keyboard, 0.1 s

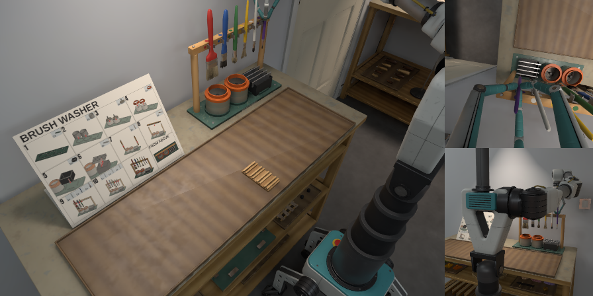R 172 544 1222, 5 100 4, -92 6 -40, 5, tips 0 -9 198, 8 5 198, -7 5 198. Base. Camera 851, 1 72 70, 100 -2 0

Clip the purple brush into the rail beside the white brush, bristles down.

> a1 w1 x5
